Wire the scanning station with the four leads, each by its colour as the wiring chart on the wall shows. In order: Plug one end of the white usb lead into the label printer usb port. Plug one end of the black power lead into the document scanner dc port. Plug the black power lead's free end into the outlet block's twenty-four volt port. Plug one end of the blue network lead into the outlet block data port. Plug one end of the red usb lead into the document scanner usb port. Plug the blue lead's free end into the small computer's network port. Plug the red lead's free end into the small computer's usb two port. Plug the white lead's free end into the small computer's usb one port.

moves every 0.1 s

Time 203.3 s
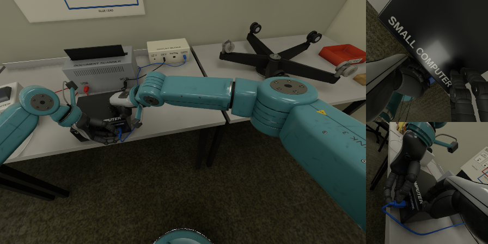C552 R447604336478597510412476541020t518555617i521589625m504592627e547553300 L442609324585546523542412522002t514443615i526425626m503426625e383579254 E500552

Rt500489502 L496500510t507498501
Rt500487503 L496500511t512497501m501513496
Rt499488505m500501501 Lt516494499
Rt499490506m500502501 L498500508t517491496m501511496
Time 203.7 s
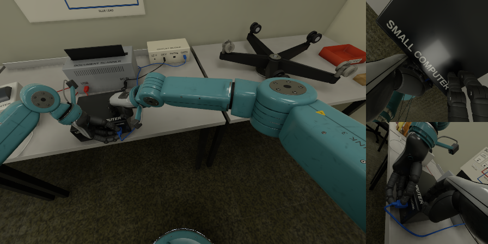C552 R446604336478597511412475541023t518552616i521589625m504591627e547553300 L442609326585547523542412523005t520448620i526426626m503428625e384579255 E500552

Rt499495506 Lt515487493
Rt499501504 Lt510483489m502510496
Rt499503503
hold
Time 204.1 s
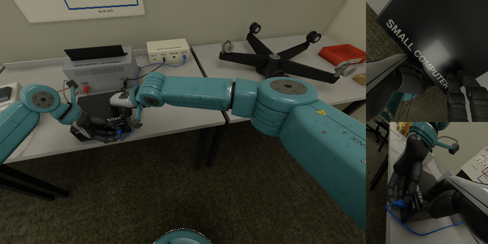C552 R447604336478597510412476541019t518557617i521589625m504593628e547553300 L441609326585547523542412522005t525447620i526425626m503427625e383580256 E500552

Rt499496504
Rt498490505m500501500 L498501506
Rt498484506 L499501503
Rt498482505 L499501502
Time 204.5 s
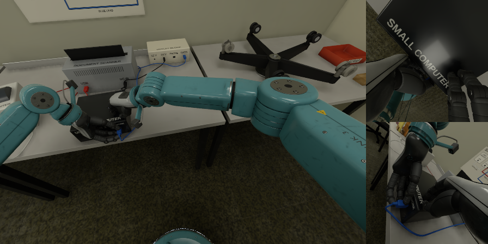C552 R447603335478597510412476541019t518557618i521589625m504593627e547553300 L442609325585547524542412522005t526447620i526425626m504428624e383580255 E500552

Rt498485504 L499501501
Rt499486503 L499501500500500500500
Rt499484504
Rt499484506 L499501500
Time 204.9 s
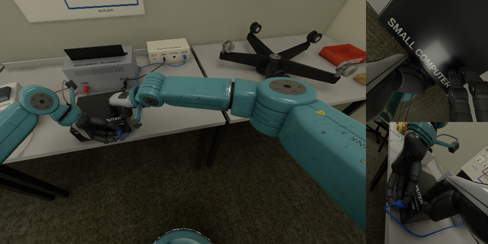C552 R446604335478597510412476541023t518553616i521589625m504593627e547553300 L442609325585546524542412521005t527447620i527425626m505428624e383579254 E500552

Rm500501501
Rt498488508 L499501501
Rt499494506m500502501
Rt499498505 Lt494494497i500497500m500498500
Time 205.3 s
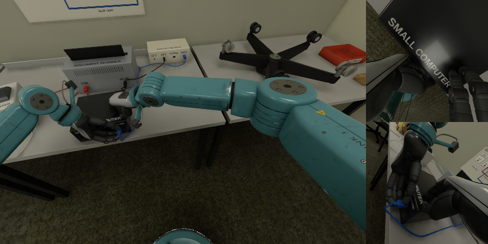C552 R446604336478597510412476541022t518555617i521589625m504594628e546553300 L442609325585546524542412521005t527447619i527425626m505429624e383579254 E500552

Rt499497504 Lt481505500i502484500m500489501
Rt498494505 Lt479507500i502484500m501489501
Rt498490506 Lt479510499i502484499m501489500
Rt497486506 Lt494504500i498496499m500489499
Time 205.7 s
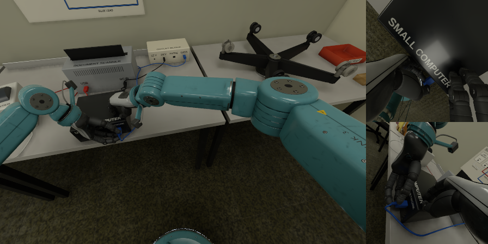C552 R447603335478597510412476541020t518556618i521589625m504594628e547553300 L442609325585547524542412522027t505454619i529408626m505416625e383579254 E500552

Rt497483506 Lt507498501i495502500m499492500
Rt497480506 Lt512495501i494504499m499497500
Rt498482505 Lt510495501i495503500m499500501
Rt498482505 Lt506497500
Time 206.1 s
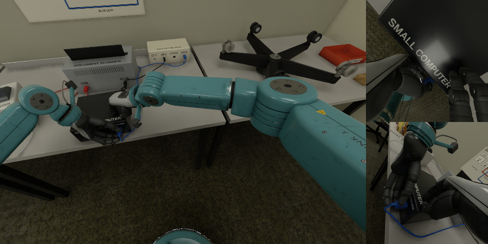C552 R446603335478597510412476541023t518553618i521589625m504594628e547553300 L442609325585546524542412522024t515450620i523411626m504411625e383579254 E500552

hold
Lm500501500
Rt498485507
Rt498487507m500501500
Rt498491506 Li499500500
Rt499494505
